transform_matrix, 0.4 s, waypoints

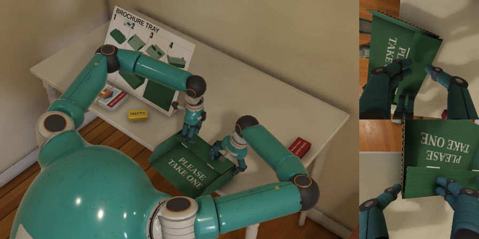R 496 -90 61, 1 30 -95, -4 95 30, 72, tips 0 -46 145, 12 44 147, -12 43 146. L 506 54 94, 3 3 -100, 99 16 3, 25, tips 0 20 143, 12 -21 145, -12 -21 145. Base. Camera -446 -685 1369, 54 46 -70, 64 -77 0
right matrix: -0.999 -0.044 0.010 0.496 -0.039 0.954 0.298 -0.090 -0.022 0.297 -0.955 0.061; gripper: 0.072; thumb: 0.000 -0.046 0.145; index: 0.012 0.044 0.147; middle: -0.012 0.043 0.146
left matrix: -0.162 0.986 0.027 0.506 0.986 0.161 0.029 0.054 0.025 0.031 -0.999 0.094; gripper: 0.025; thumb: 0.000 0.020 0.143; index: 0.012 -0.021 0.145; middle: -0.012 -0.021 0.145
base: 0.000 0.000 0.000

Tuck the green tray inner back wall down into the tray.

right matrix: -0.999 -0.042 0.005 0.497 -0.039 0.959 0.282 -0.091 -0.016 0.281 -0.959 0.055; gripper: 0.057; thumb: 0.000 -0.043 0.145; middle: -0.012 0.037 0.147
left matrix: 0.134 0.991 0.005 0.530 0.991 -0.134 0.002 0.038 0.002 0.005 -1.000 0.072; gripper: 0.031; thumb: 0.000 0.025 0.146; index: 0.012 -0.024 0.146; middle: -0.012 -0.024 0.146
